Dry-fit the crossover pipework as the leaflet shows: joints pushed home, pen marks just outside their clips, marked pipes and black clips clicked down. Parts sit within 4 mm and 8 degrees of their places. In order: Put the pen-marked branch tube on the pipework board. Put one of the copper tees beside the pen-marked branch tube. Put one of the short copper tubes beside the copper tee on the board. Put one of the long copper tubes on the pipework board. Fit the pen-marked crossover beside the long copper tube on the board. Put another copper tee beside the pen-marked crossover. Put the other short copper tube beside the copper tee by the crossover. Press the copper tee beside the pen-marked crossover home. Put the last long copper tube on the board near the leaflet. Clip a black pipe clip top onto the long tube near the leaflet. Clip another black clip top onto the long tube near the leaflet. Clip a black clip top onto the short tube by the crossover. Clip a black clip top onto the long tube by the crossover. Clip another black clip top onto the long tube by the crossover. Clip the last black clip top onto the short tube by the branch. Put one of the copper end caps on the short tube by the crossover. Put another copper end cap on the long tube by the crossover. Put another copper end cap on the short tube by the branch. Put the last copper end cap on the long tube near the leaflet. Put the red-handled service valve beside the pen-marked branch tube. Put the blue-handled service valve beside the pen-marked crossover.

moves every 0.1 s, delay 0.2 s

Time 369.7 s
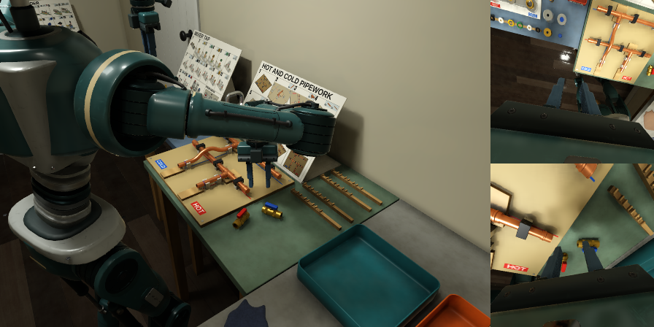C535 R511654440506597475598490484039e531577387 L425582516500600500558500418030e351521507

R489500483510515500500
R490501483510514501500
R490502484508512501500
R491504486506509500505
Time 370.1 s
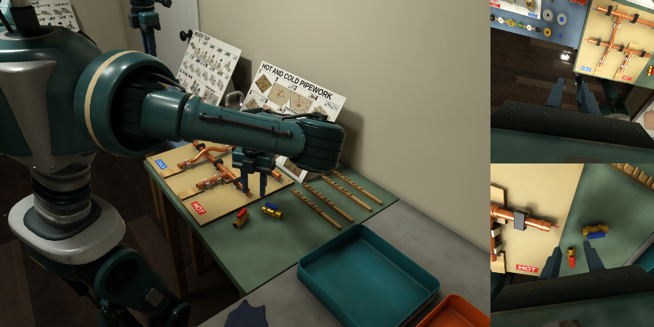C535 R506654432502599489592494460042e531575372 L425582516500600500558500418030e351521507

R492506488504506500500
R493508489502503500500
R493510490500501500497
R493510491
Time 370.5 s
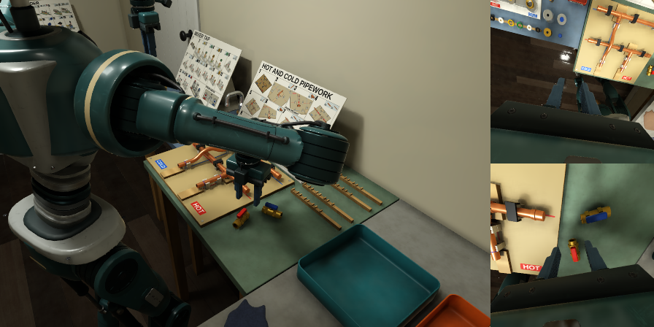C535 R502655426500600499585499447047e529573362 L425582516500600500558500418030e351521507

R495509493
R496507494
R497505496
R498503497
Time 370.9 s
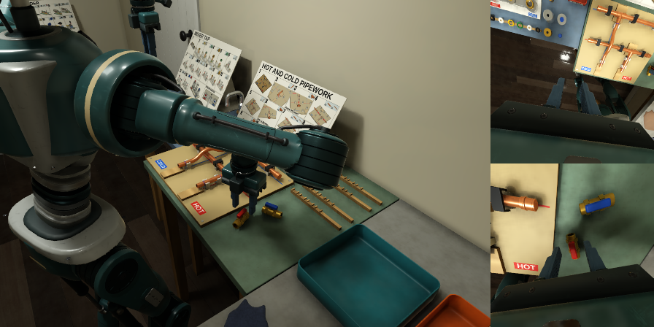C535 R499659422500600499584499446044e529574360 L425582516500600500558500418030e351521507

R499501499
hold
hold
hold
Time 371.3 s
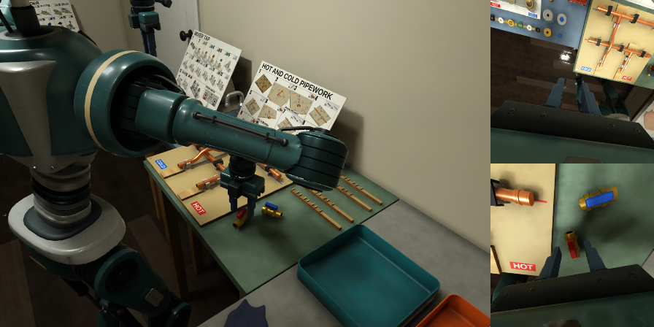C535 R498661421500600499584499446044e529575360 L425582516500600500558500418030e351521507

hold
R500501500
R499503499
R498505498
R498506497
R498507497
R499507497
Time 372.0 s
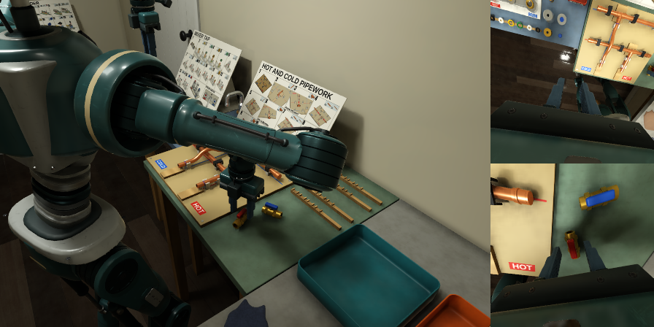C535 R498662420501600499584499446044e529575360 L425582516500600500558500418030e351521507

R499507497
R498508497
R498508498
R499506498501501500500
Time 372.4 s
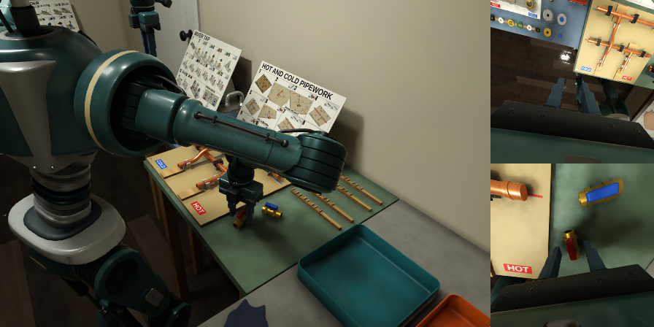C535 R498665419500600499584499446044e528576360 L425582516500600500558500418030e351521507

R499504498
R499503498
hold
hold
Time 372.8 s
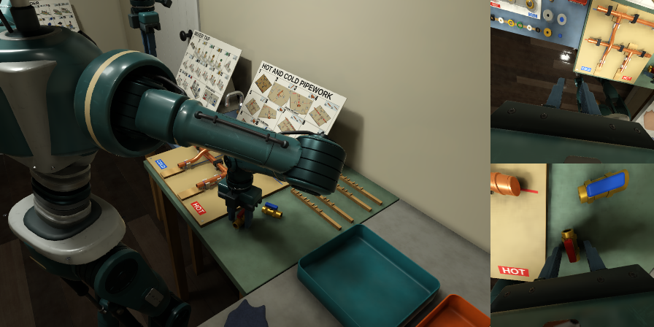C535 R497668418500600500584500445044e528577360 L425582516500600500558500418030e351521507

R500500500500500500460
R500500500500500500460
R500500500500500500462
hold
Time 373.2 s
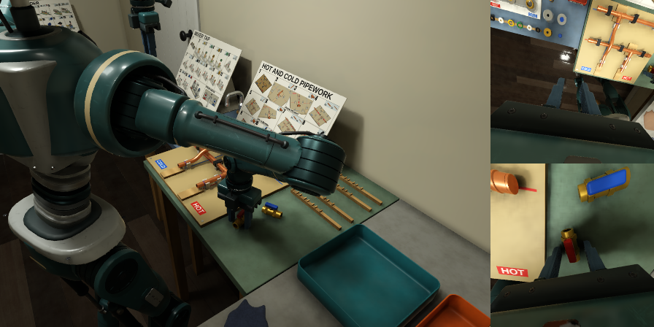C535 R497668418500600500584500445039e528577360 L425582516500600500558500418030e351521507

hold
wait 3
R500498501500499500500
R500496501500498500500
R500493500500497500500
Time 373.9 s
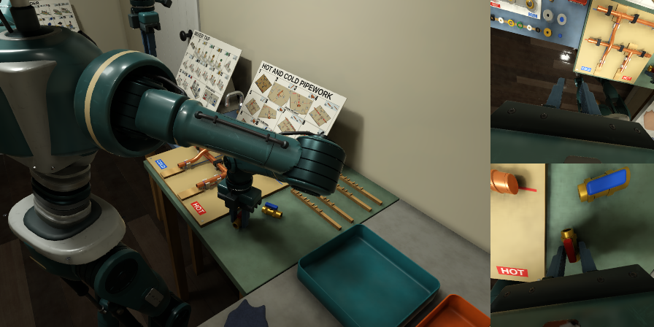C535 R497668418500600500584500445026e528577360 L425582516500600500558500418030e351521507

R500491500500497500500
R500489500500495500500
R499488501500492500500
R497489502500489500500
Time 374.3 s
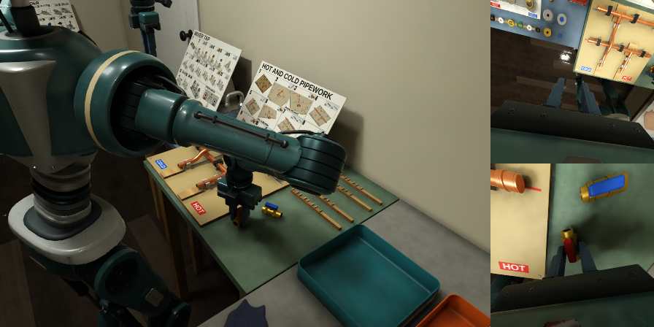C535 R497666418500600500586500449026e528576359 L425582516500600500558500418030e351521507

R495491503500488500500
R492493504500485500500
R491495505500483500500
R491497506500482500500e503502512
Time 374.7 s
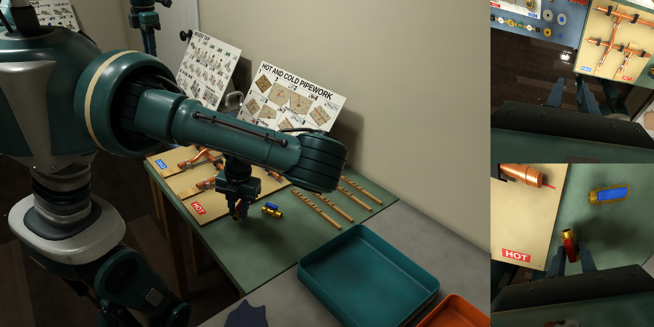C535 R495661419500600500593500462026e528575359 L425582516500600500558500418030e351521507

R490497507500481500500
R490497507500481500500
R490498506500481500500
R490498506500481500500
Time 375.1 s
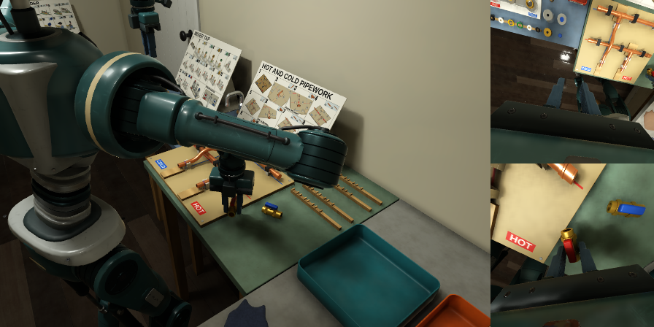C535 R492659421500600500599500489026e529576363 L425582516500600500558500418030e351521507

R490497506500481500500
R490497506500481500500
R489497506500481500500
R489497506500481500500
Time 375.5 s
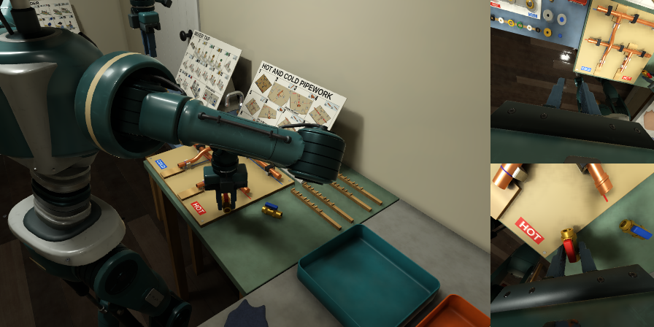C535 R487658424500600500598500518026e530577368 L425582516500600500558500418030e351521507

R490497506500481500500
R490497507500482500500
R490497507500482500500e501499516
R490497507500481500500
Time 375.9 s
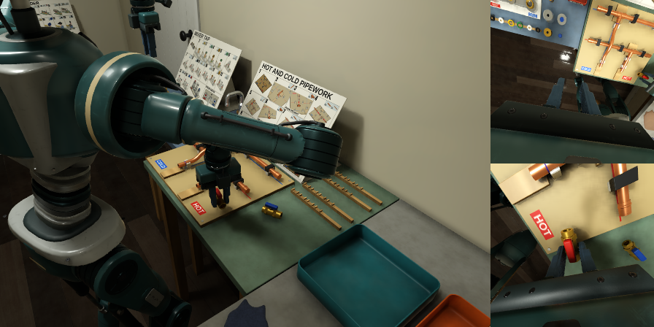C535 R483657426500600500589500545026e531579374 L425582516500600500558500418030e351521507

R490497506500481500500
R490497506500481500500
R490497507500481500500
R490497507500481501500
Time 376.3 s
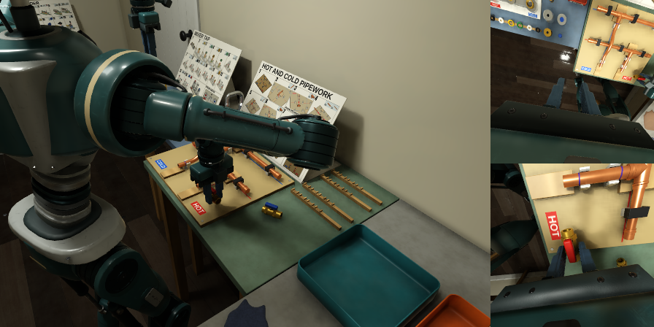C535 R478656429500600500573500569026e531579381 L425582516500600500558500418030e351521507

R490497506500481501500
R490497506500481500500
R490497506500481500500
R490498506500482500500
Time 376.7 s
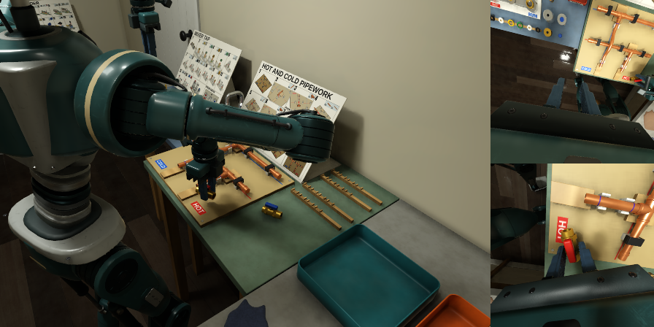C535 R474655432500600500550500587026e530580387 L425582516500600500558500418030e351521507

R490498506500482500500e498498519
R490498507500481500500
R490499508500481500500
R490501508500481500500
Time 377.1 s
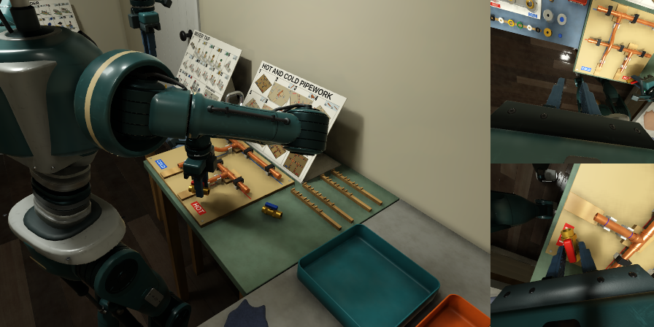C535 R470654435500600500523500597026e530580395 L425582516500600500558500418030e351521507

R490503508500481500500
R490503508501481500500
R491504509501481501500
R491504509500481501500
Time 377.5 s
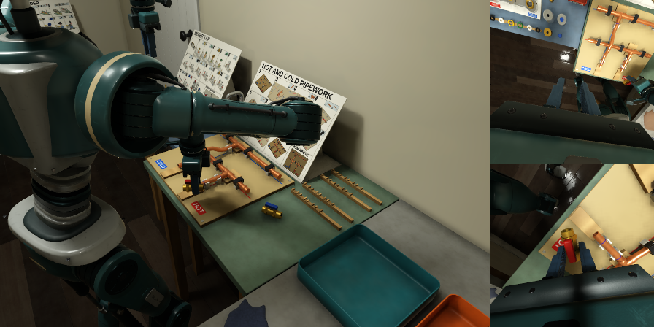C535 R465654438500600500494500600026e528580403 L425581516500600500558500418030e351521507

R490504509500481500500
R490504509500482500500
R491504509500483500500
R493505508500486500500
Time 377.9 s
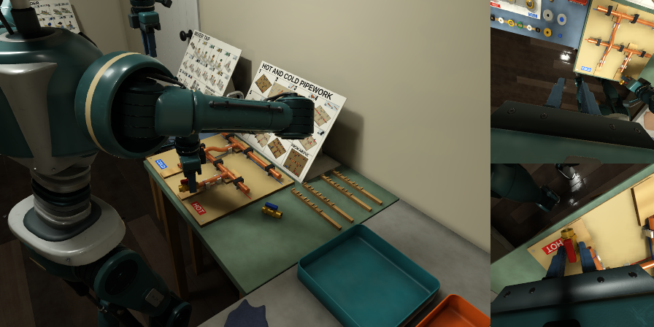C535 R461656442500600500466500594026e525581410 L425582516500600500558500418030e351521507

R495506506500489500500
R498506504500492500500
R499505503500495500500
R500505502
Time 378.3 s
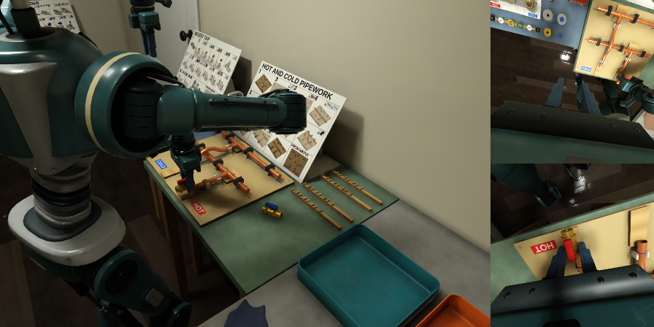C535 R458659446500600500446500584026e523581415 L425582516500600500558500418030e351521507

R501504501
R502503500
R501502500
hold
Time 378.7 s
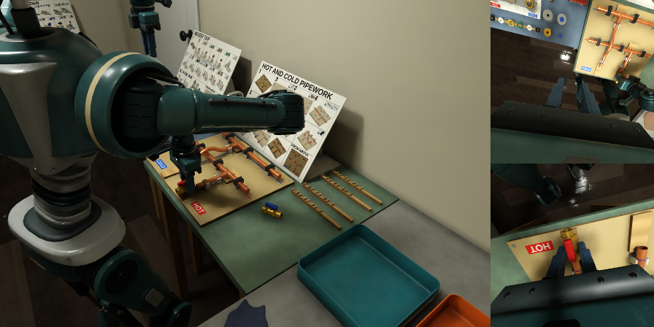C535 R458661447500600500442500582026e522582416 L425582516500600500558500418030e351521507

hold
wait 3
R501500500
R501501501
R501502501
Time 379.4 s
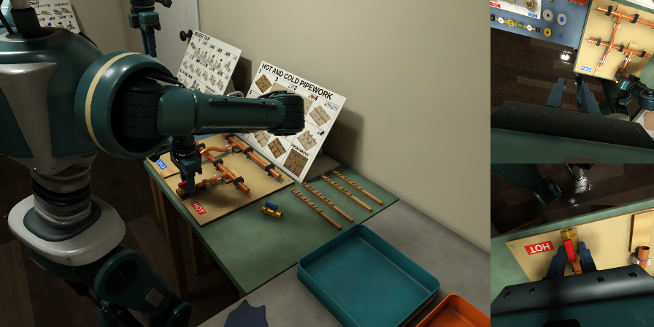C535 R458662447500600500443500582026e522582416 L425582516500600500558500418030e351521507

R501502501
R502502501
R502502501
hold
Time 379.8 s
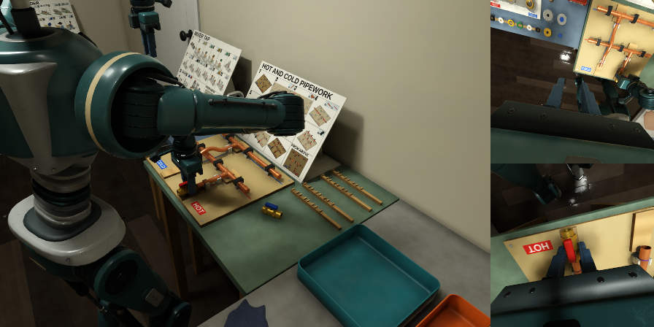C535 R459663447500600500443500582026e522583416 L425582516500600500558500418030e351521507

R501500501e500497501
R502500501e501496501
R502500501
R502500501
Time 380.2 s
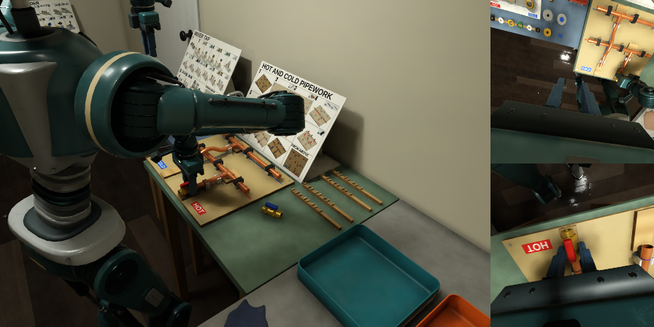C535 R459663448500600500443500582026e522582416 L425581516500600500558500418030e351521507

R503500502
R503500503
R503500503
R504500503
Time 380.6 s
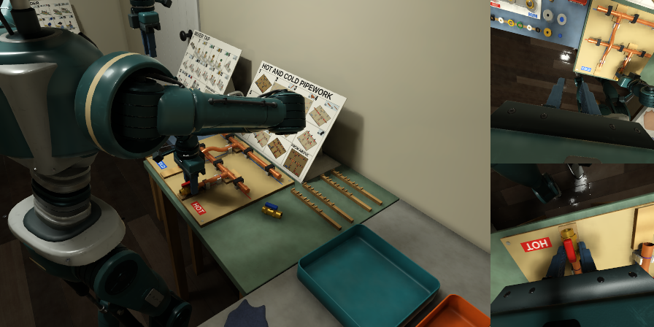C535 R461663448500600500443500582026e522582416 L425582516500600500558500418030e351521507

R504500503
R503500502
R503500502
R503500502
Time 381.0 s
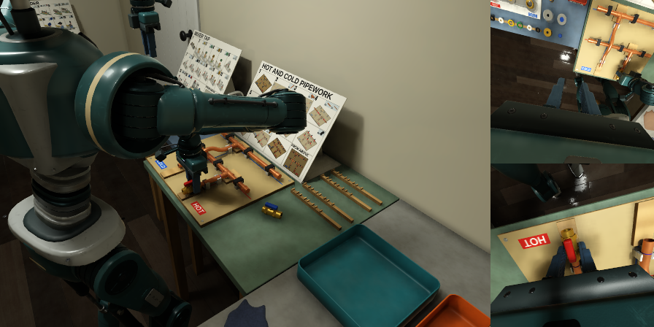C535 R462663449500600500443500582026e523581415 L425582516500600500558500418030e351521507

R503500502
hold
R502500501
hold
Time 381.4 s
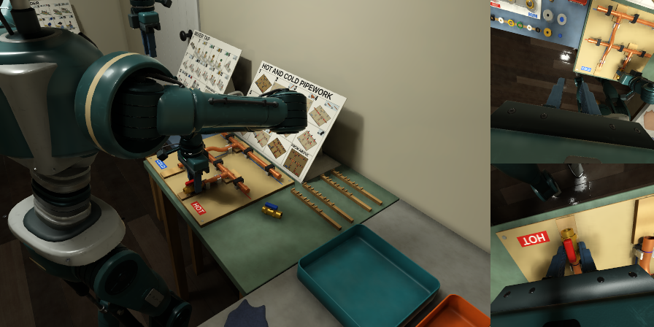C535 R463663450499600500442500582026e523581415 L425582516500600500558500418030e351521507

hold
hold
hold
hold
R503500502
hold
hold
R504500502
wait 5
R502500501
R501501501501500499515
R501501500501500499509
R500500499500500500500
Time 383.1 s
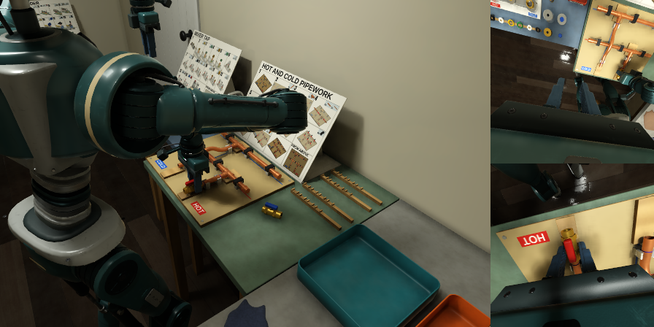C535 R463663450499600500443500582026e523581415 L425581516500600500558500418030e351521507

hold
hold
hold
R500499500
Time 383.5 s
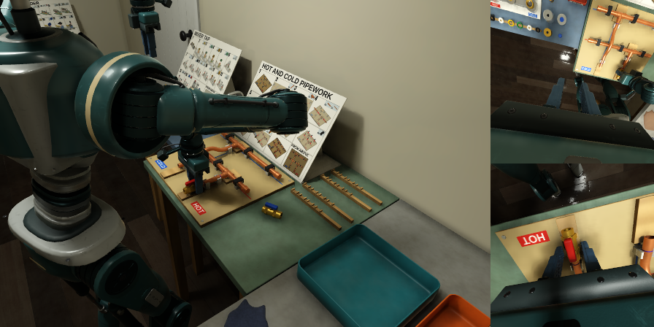C535 R463663450500600500443500582035e523581414 L425582516500600500558500418030e351521507

R500497500500500500505
R500494500
R500491500
R500488500
R500486500
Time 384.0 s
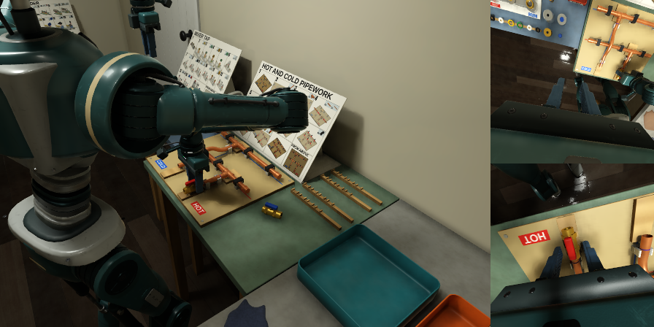C535 R463661450500600500443500582040e523580414 L425582516500600500558500418030e351521507

R501486500
R502486499500502500500
R507488497500504500505
R512490495500507500503
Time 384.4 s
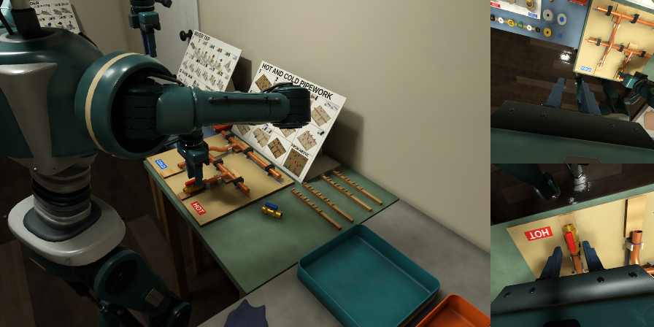C535 R463655450500600500443500582040e524577414 L425582516500600500558500418030e351521507

R518494493500511500500
R524497491500514500500
R528499489500516500500
R531500487499518500500
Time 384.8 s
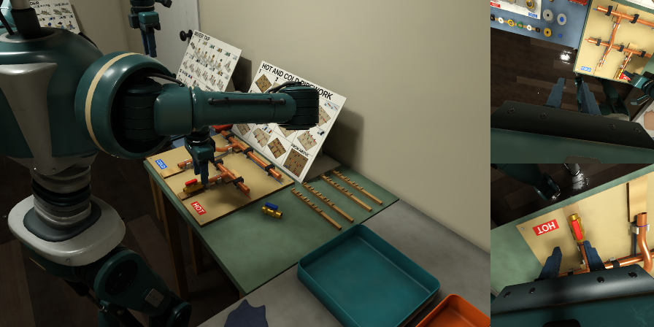C535 R470652447500600500454499589043e527574408 L425582516500600500558500418030e351521507

R532500487499519500500
R532501487500519500500e505492466
R531501487500519500500
R531501487500519499500
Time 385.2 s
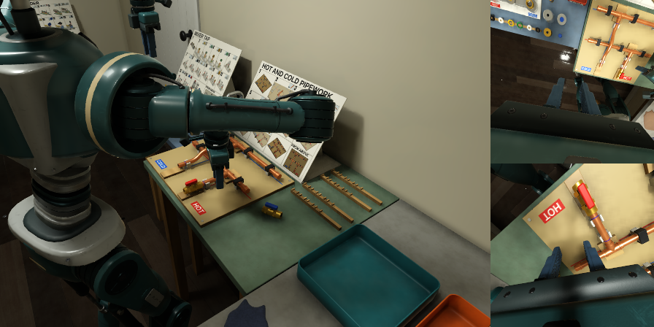C535 R483651442499600500480500598043e531572392 L425582516500600500558500418030e351521507

R532500487500518499500
R532500487500518500500
R531501487500519500500
R531501487500518500500
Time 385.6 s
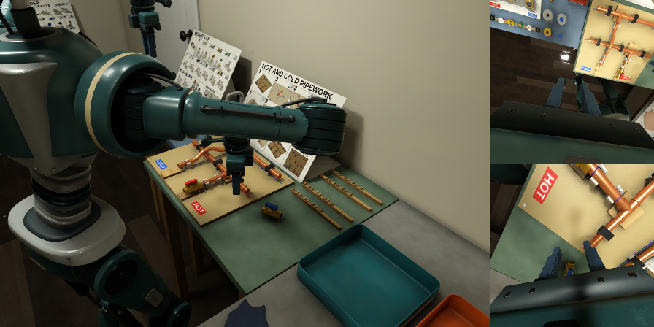C535 R497652436500600500508500600043e532570378 L425582516500600500558500418030e351521507

R528502489500515500500
R525504490499513500504
R521506492499511500500
R517507493500508500500
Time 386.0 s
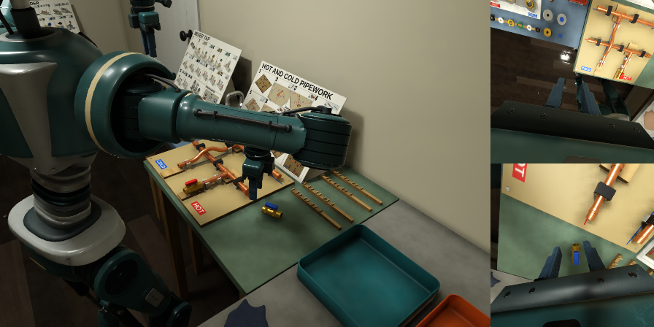C535 R510653431500600501533500594043e531568366 L425582516500600500558500418030e351521507

R514508494500505499500
R512509496500504499500
R511509496500504500500
R511509496500503500500
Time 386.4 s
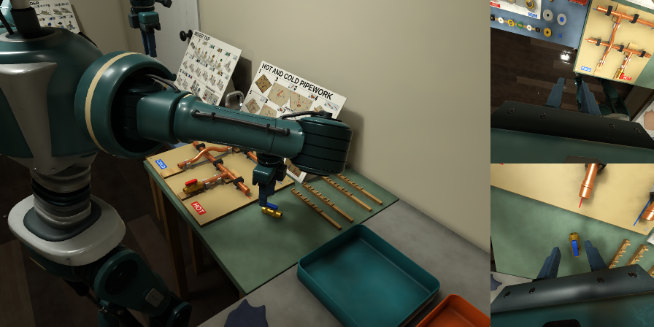C535 R517656428500600500543500590047e530569362 L425582516500600500558500418030e351521507

R509508497500503500503
R508506497
R505504498500501500497
R503503499500501500500
